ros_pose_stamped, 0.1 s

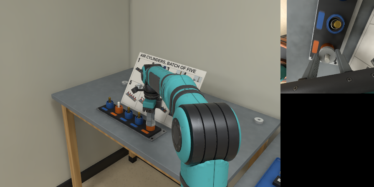R 229 657 62, 0 1 -100, 64 76 1, 41. Base. Camera -196 -215 664, 35 83 -43, 92 -39 1
pose: {position: {x: 0.2293, y: 0.6572, z: 0.0621}, orientation: {x: -0.343, y: -0.939, z: -0.003, w: 0.001}}
gripper: {position: 0.0405}
base: {forward: 0.0000, left: 0.0000, turn_left: 0.000}

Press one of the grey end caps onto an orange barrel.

pose: {position: {x: 0.2290, y: 0.6570, z: 0.0649}, orientation: {x: -0.343, y: -0.939, z: 0.000, w: 0.000}}
gripper: {position: 0.0322}
base: {forward: 0.0000, left: -0.0002, turn_left: 0.000}
